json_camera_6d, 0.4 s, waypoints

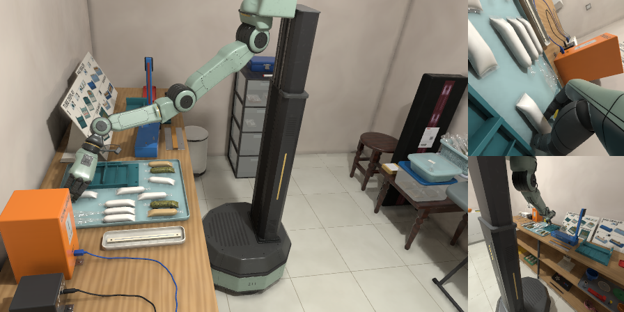R -589 138 1290, -54 77 34, 19 50 -84, 17, tips 19 31 149, 20 81 150, 8 52 89, -14 48 80. Base. Camera 836, 9 -86 -50
{"arm": {"position": [-0.589, 0.138, 1.290], "rotation": [0.820, 0.391, 0.418, 0.189, 0.504, -0.843], "gripper": 0.017, "thumb": [0.019, 0.031, 0.149], "index": [0.020, 0.081, 0.150], "middle": [0.008, 0.052, 0.089], "ring": [-0.014, 0.048, 0.080]}, "base": [0.000, 0.000, 0.000]}

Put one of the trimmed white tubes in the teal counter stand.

{"arm": {"position": [-0.589, 0.139, 1.291], "rotation": [0.822, 0.392, 0.414, 0.183, 0.506, -0.843], "gripper": 0.011, "thumb": [0.019, 0.036, 0.149], "index": [0.020, 0.077, 0.150], "middle": [0.008, 0.052, 0.089], "ring": [-0.014, 0.049, 0.080]}, "base": [0.000, 0.000, 0.000]}
